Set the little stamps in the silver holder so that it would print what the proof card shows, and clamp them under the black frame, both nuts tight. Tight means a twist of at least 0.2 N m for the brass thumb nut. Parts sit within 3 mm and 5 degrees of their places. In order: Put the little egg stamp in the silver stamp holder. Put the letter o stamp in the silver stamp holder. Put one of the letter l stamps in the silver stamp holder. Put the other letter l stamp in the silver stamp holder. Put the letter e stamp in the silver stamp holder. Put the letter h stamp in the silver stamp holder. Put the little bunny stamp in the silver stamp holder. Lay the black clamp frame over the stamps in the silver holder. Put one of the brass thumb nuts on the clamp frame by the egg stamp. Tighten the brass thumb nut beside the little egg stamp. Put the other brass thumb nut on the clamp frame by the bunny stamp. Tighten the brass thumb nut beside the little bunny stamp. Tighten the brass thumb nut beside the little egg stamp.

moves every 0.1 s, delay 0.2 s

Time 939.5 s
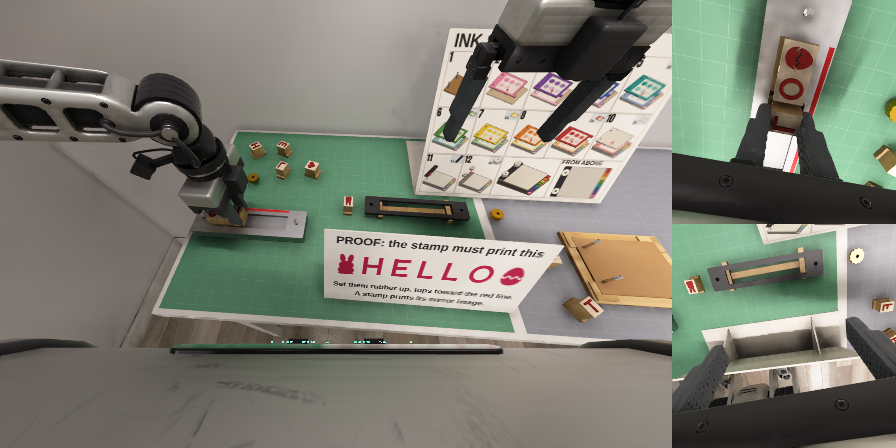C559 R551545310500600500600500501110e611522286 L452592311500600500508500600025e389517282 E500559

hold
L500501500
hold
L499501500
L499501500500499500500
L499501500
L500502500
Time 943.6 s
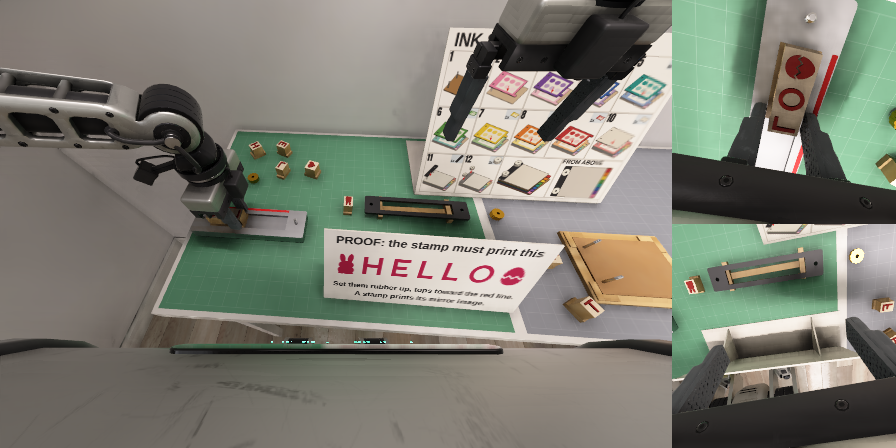C559 R551545310500600500600500501110e611522286 L451595311500600500507500600040e389517282 E500559

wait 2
L500499501
L500496501
L500492500
L500488499499500500503
L500486501499498500500
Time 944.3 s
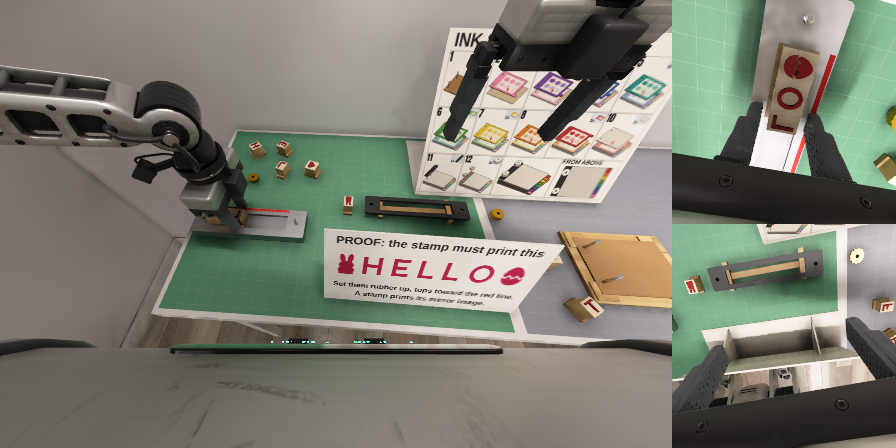C559 R551545310500600500600500501110e611522286 L451593311500600500507500600040e389516282 E500559

L501486504500495500500
L503489507500489500500
L505491510500485500503
L505493511500483500500
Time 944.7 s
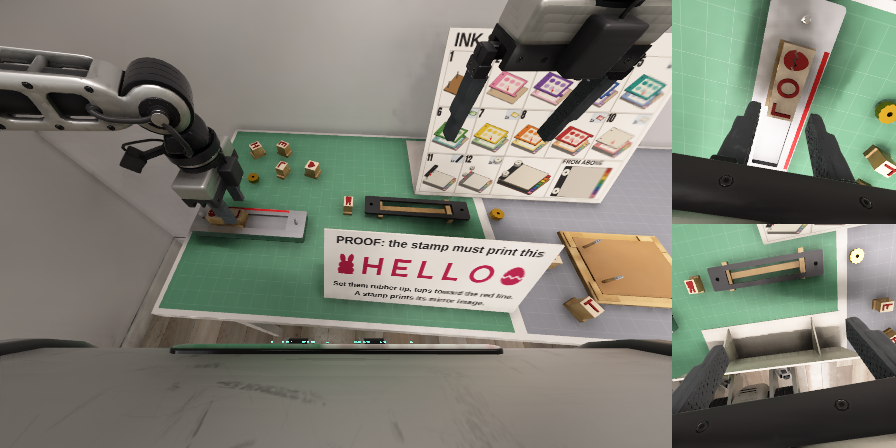C559 R551545310500600500600500501110e611522286 L451588312500600500499500600043e389514282 E500559

L505494510500482500500
L504497509500482500500
L504500508500483501500
L503501507500483500500e506496505
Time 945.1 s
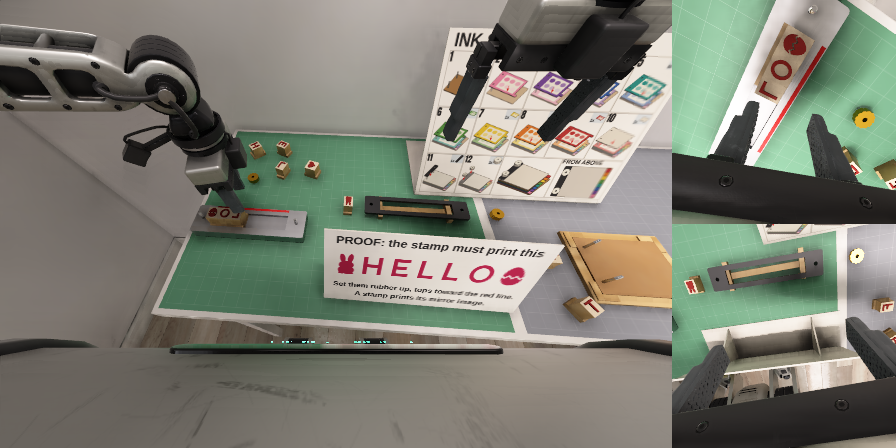C559 R551545310500600500600500501110e611522286 L453585317500600500473500596046e391513284 E500559

L503500508500482500500
L504500508500482500500
L504501508500483500500
L503501509501483500500
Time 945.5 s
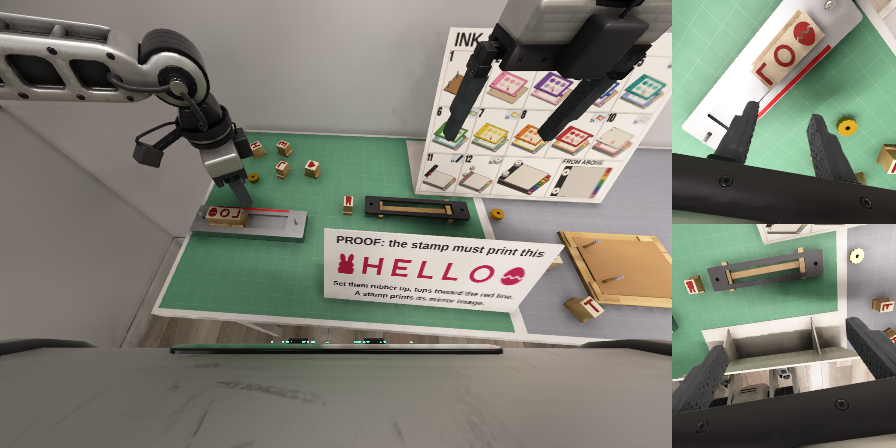C559 R551544310500600500600500501110e611521286 L455585320500600499448501586046e394512287 E500559

L503500509501482500500
L503500508500483500500
L503501508500483500500
L503501508500482500500
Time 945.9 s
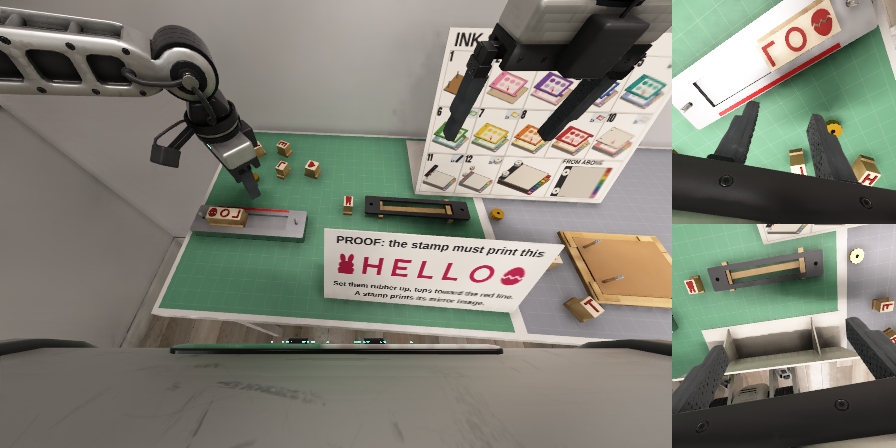C559 R551544310500600500600500501110e611521286 L456586324500600500428500569046e396512289 E500559

L503500508500482500500
L503500507500483500500
L504500507500483500500
L504500508500483500500
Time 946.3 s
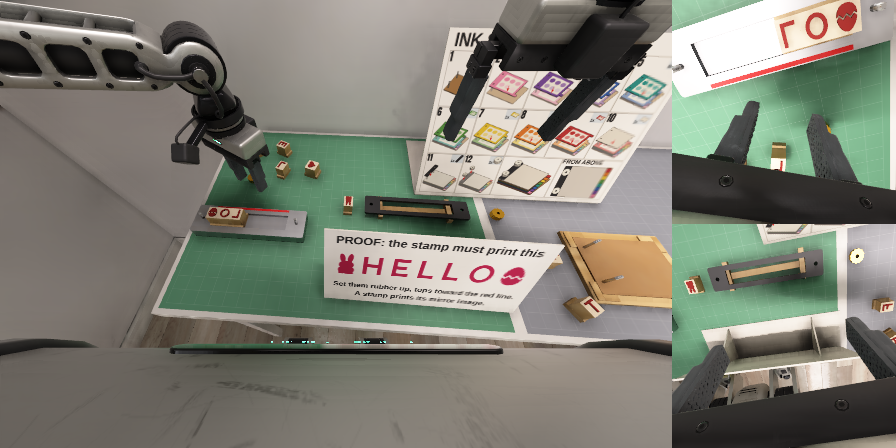C559 R551544310500600500600500501110e611521286 L457586327500600499412500548046e398513291 E500559

L503500508500484500500
L502500505500490500500
hold
hold
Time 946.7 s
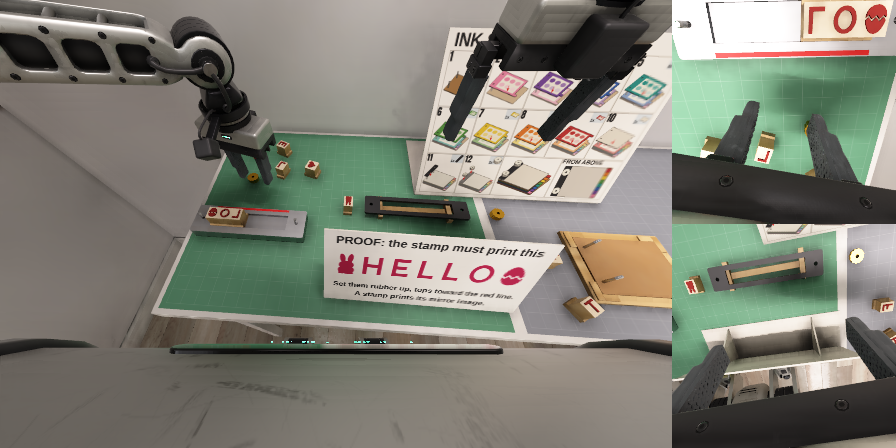C559 R551545310500600500600500501110e611521286 L459586330500600499404500528046e400513292 E500559

hold
L501500503500493500500e504495502
L503500506500485500500
L504500507500482500500
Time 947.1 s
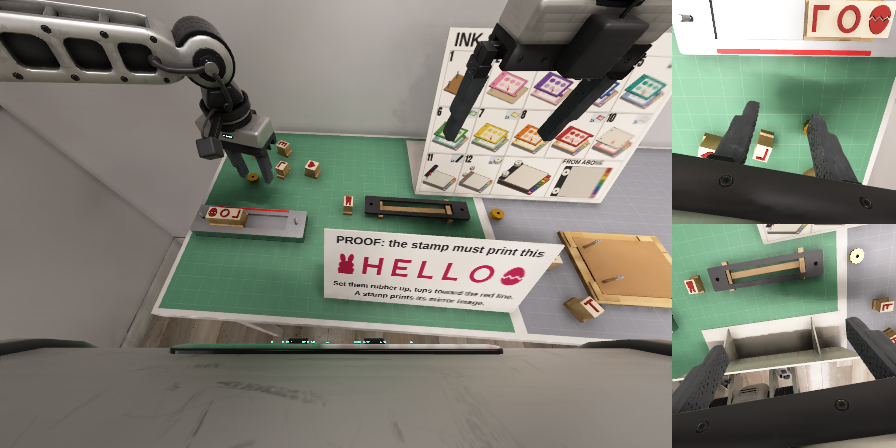C559 R551544310500600500600500501110e611521286 L459586330500600499403500524046e401512293 E500559

L503501507500482500500
L503501508500483500500
L504500509500483501500
L504500508500482501500
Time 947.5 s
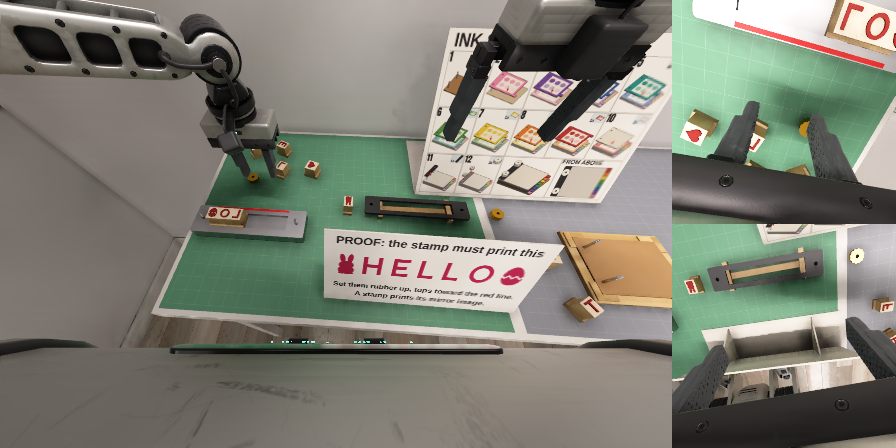C559 R551545310500600500600500501110e611522286 L460586334500600499400500497046e403512295 E500559

L503501508500482500500
L503501508501483500500
L503500508501483500500
L503500508500482500500
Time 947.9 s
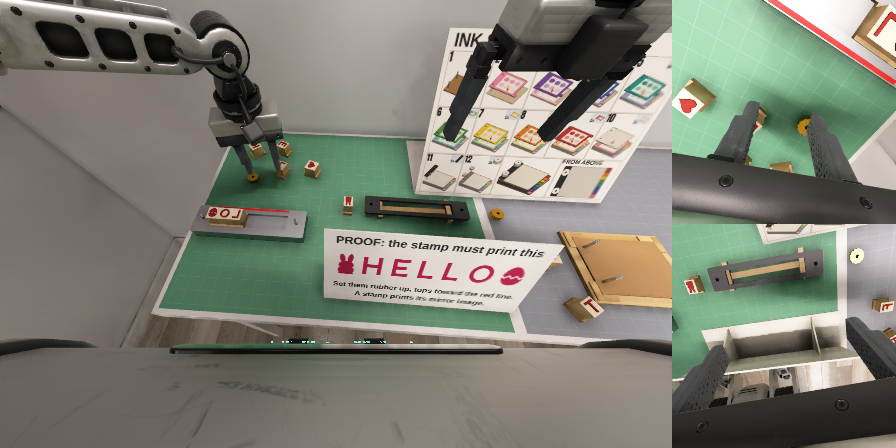C559 R551545310500600500600500501110e611522286 L462586337500600499404500471046e406512297 E500559

L504501507500482500500
L504501507500483500500
L503500508500483500500
L503500508500483500500
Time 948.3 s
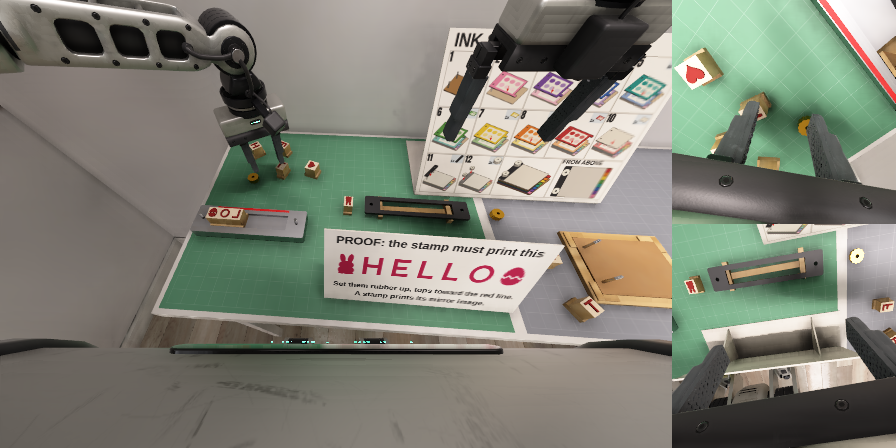C559 R551545310500600500600500501110e611522286 L463587340500600499415500447046e409512298 E500559

L504500507500483500500
L504500508500482500500
L504501508500482500500
L504504508500483500500
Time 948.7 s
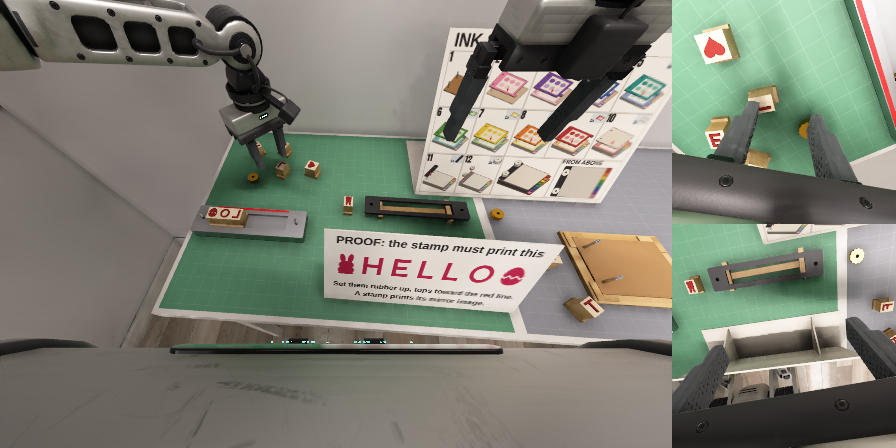C559 R551545310500600500600500501110e611522286 L465587344500600499432499427046e412513300 E500559

L503507508501483500500
L503509507501485500500
L502509506500487500500e507501503
L501507504500491500500
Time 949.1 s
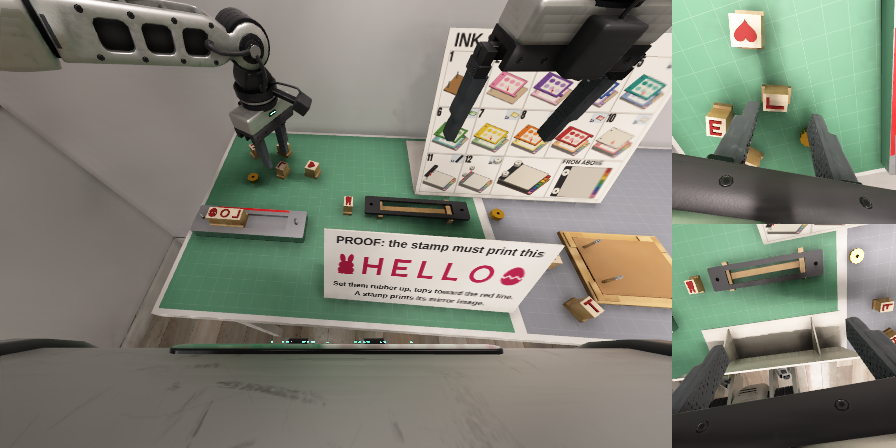C559 R551545310500600500600500501110e611522286 L467589347500600500452500412046e415514301 E500559

L501503503500494500500
hold
hold
hold
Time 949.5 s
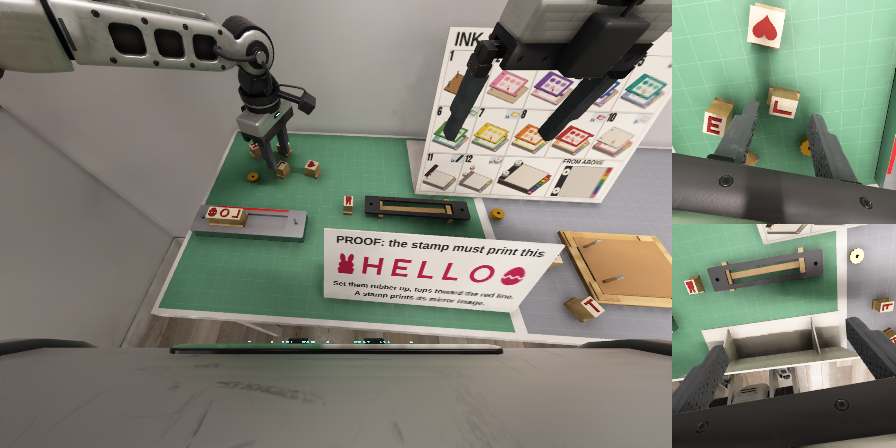C559 R551544310500600500600500501110e611521286 L467591348500600499461500408046e416514302 E500559

L500501500
L500502501
L500504501
L500505500
L500506500
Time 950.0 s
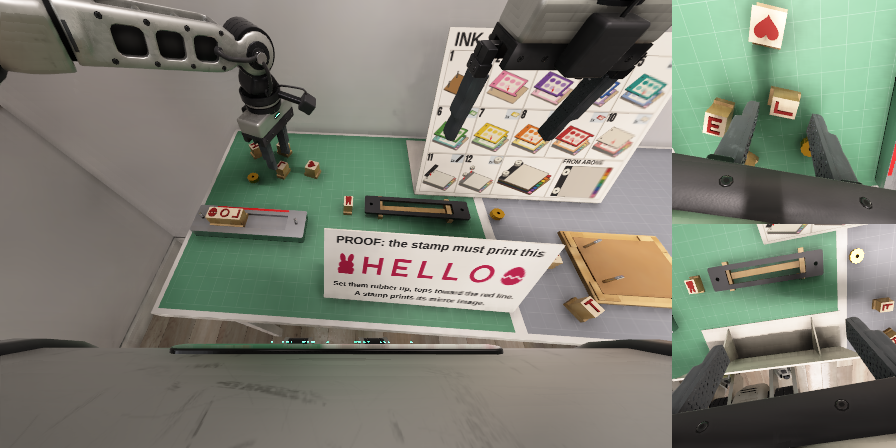C559 R551544310500600500600500501110e611521286 L467592349500600499461500408046e417514302 E500559

L500506500500500500496
L499506500
L499506500
L499506500
